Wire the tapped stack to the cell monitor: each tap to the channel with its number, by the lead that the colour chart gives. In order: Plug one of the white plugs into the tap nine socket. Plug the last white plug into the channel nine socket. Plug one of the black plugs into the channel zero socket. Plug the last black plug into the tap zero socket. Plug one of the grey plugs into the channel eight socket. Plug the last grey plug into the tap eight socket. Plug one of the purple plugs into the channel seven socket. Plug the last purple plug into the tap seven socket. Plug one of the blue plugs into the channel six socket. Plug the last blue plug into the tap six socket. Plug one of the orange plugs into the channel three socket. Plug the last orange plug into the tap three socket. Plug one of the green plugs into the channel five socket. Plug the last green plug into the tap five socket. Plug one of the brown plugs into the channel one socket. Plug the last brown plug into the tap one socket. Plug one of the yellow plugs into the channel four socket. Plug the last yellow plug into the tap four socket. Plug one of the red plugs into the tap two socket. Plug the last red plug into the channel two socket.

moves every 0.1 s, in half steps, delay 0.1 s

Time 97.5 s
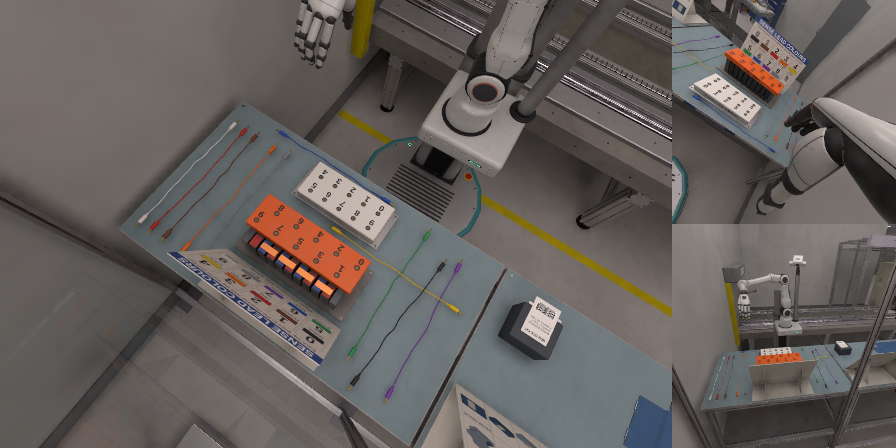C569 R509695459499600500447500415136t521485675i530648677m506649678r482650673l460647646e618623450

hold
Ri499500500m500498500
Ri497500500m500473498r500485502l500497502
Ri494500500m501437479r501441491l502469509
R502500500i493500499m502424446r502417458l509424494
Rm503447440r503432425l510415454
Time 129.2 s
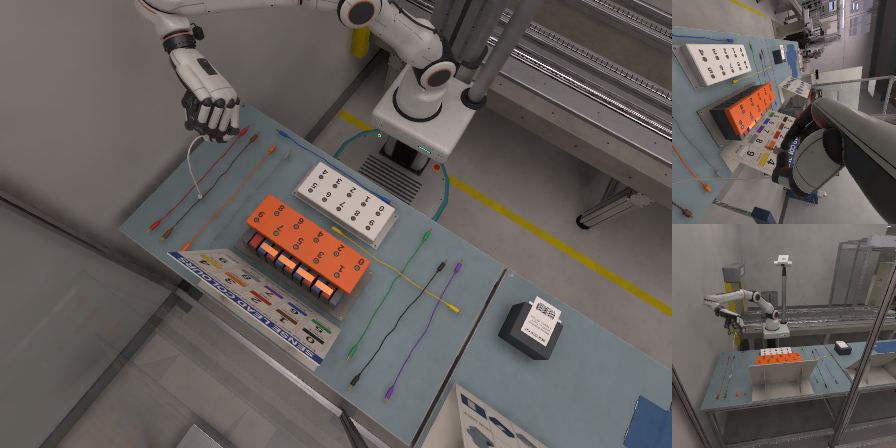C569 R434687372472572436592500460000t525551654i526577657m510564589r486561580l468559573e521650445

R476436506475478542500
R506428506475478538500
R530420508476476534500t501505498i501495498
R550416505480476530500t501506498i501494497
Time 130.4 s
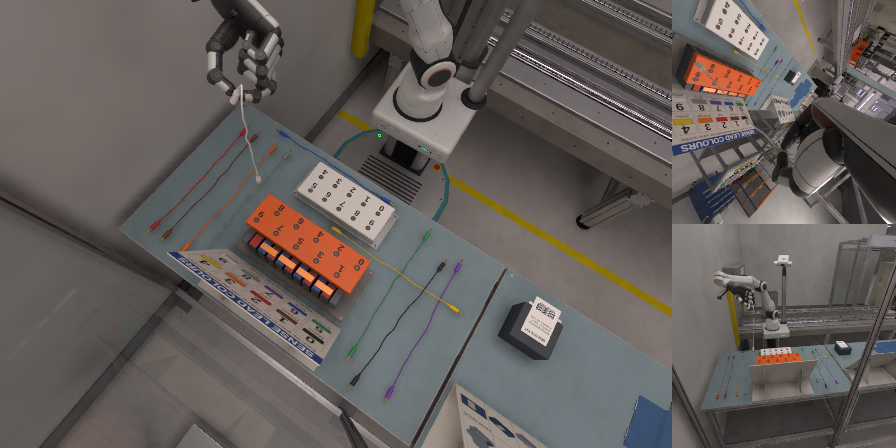C569 R469640364482525405590544495000t525551655i526577657m510564589r486561580l468559573e550630450

R626510482504484486500
R628536488508484480500
R626558494510484476500
R618580496512484470500
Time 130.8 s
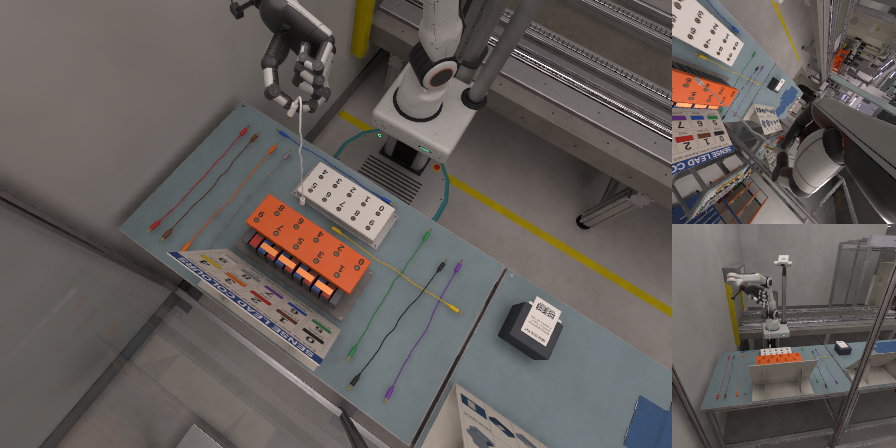C569 R493645361492530405594535503000t525551655i526577657m510564589r486561580l468559573e563625452

R604596495514486466500
R584612493516486464500
R556618489516486464500
R524626484517488462500
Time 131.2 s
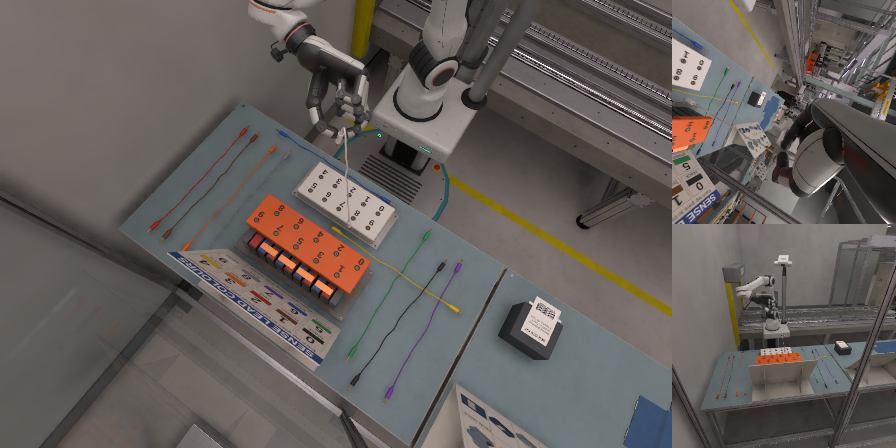C569 R514666359507538408598512513000t525551655i526577657m510564589r486561580l468559573e572623454

R496630478518492464500
R468628474516494470500
R446622469514498474500
R426610469510502482500
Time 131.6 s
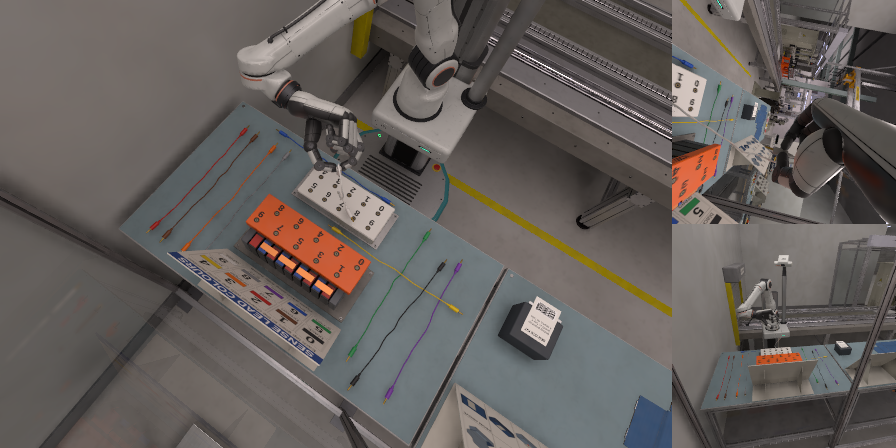C569 R510697353524544413597484518000t525551655i526577657m510564589r486561580l468559573e549631442

R414598471506504490500
R408580475
R404562477500506504500
R406542481498508510500
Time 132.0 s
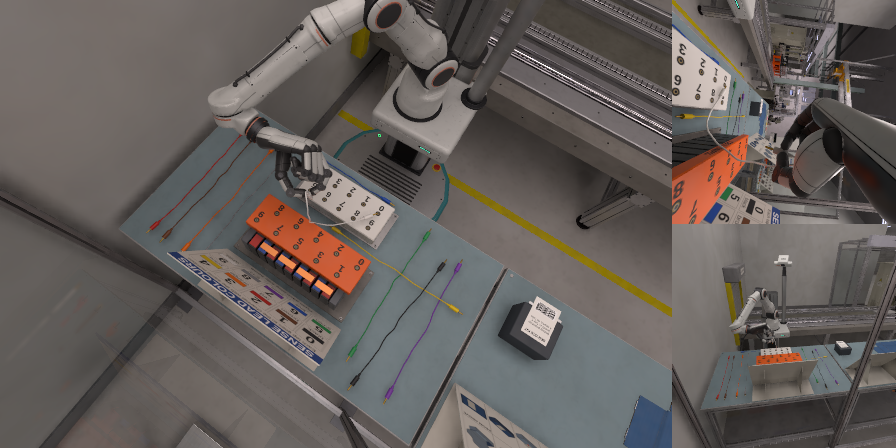C569 R493714348526545414596478517000t525551655i526577657m510564589r486561580l468559573e532644435

R408528485496510514500
R410516489494510516500
R418508491494508516500
R430504493496508514500
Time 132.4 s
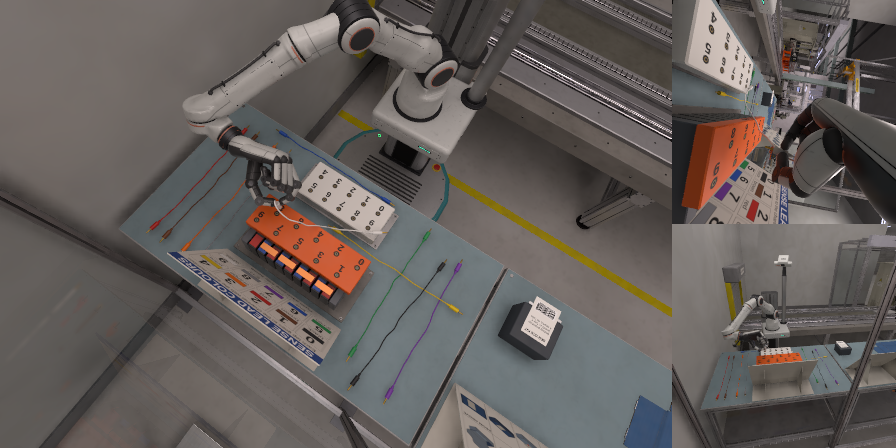C569 R474721344519543412598487514000t525551655i526577657m510564589r486561580l468559573e520657432

R440504495496508512500
R452506497496506512500
R464510500498506508500
R476508500
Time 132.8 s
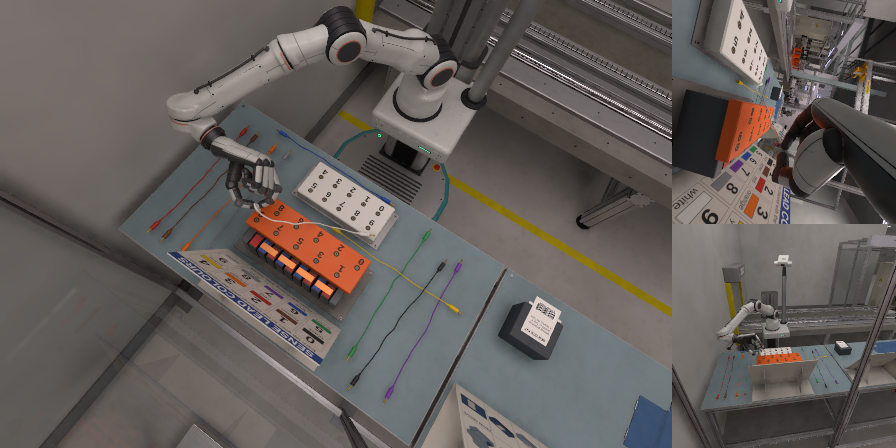C569 R462723343513542410599494512000t525551655i526577657m510564589r486561580l468559573e514665431

R490502500500504504500
Rt501504498i501496498
Rm500500501
R502496502500500500500t501503499i501497499m500499503r500499502l501499502
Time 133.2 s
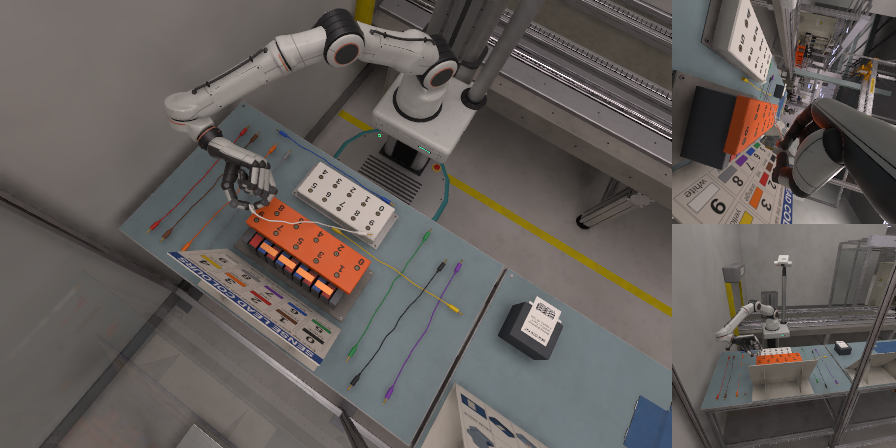C569 R459724343511542410599496510000t525551655i526577657m510564589r486561580l468559573e513667431

Ri500497499m500499504r500499503l501499503
Rr500499503
R502500500m500499502
R498506500
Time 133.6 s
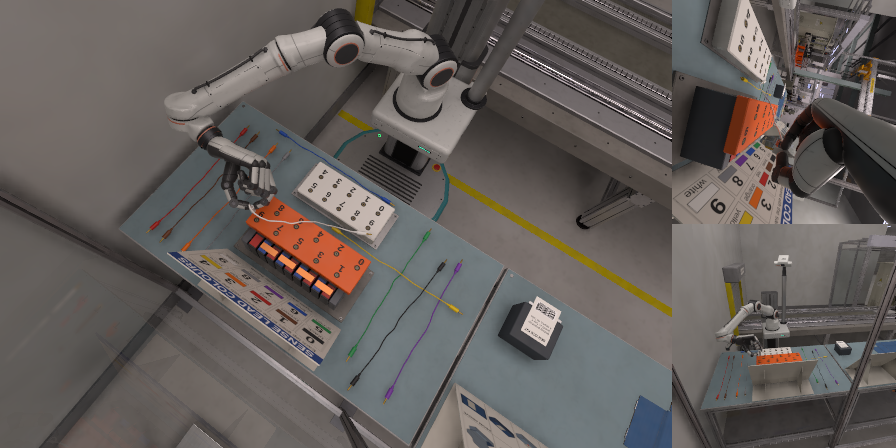C569 R459724343511542410599496510000t525550655i526577657m510563593r486560583l469558575e512667432

R494510500
R496510500
R500506500m499500501r500500501l501499501
R502502502
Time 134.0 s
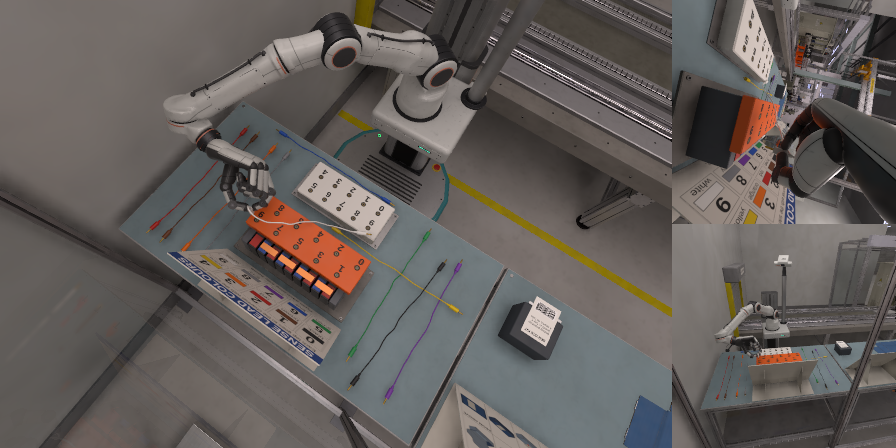C569 R458726343511542410599496510000t525550655i526577657m509562594r486559583l469558576e511670431

hold
hold
hold
hold
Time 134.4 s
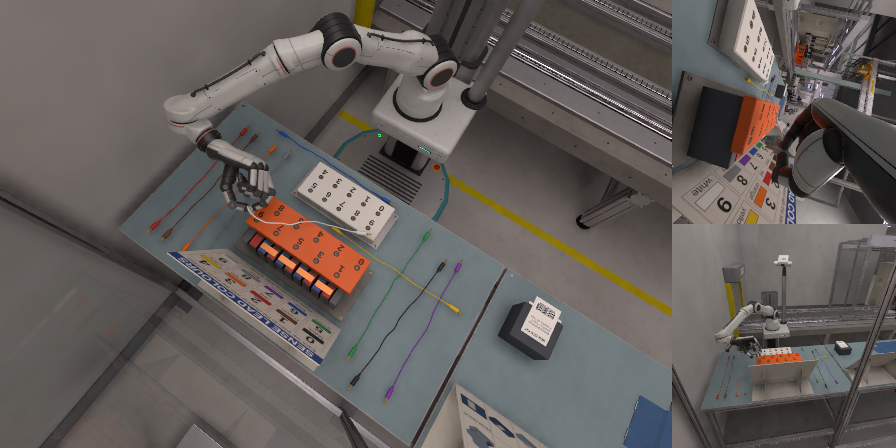C569 R458726343511542410599496510000t525550655i526577657m509562594r486559584l469557576e511670431

hold
hold
hold
hold
